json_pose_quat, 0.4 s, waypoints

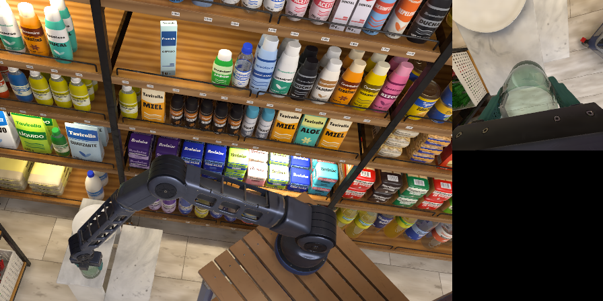R 642 560 602, 0 0 -100, -71 -71 0, 78. Camera -6 661 2377, 36 -43 -83, -63 -77 13
{"arm": {"position": [0.642, 0.560, 0.602], "rotation": [0.001, 0.923, -0.384, -0.001], "gripper": 0.078}}

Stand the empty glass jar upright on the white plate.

{"arm": {"position": [0.764, 0.481, 0.603], "gripper": 0.066}}
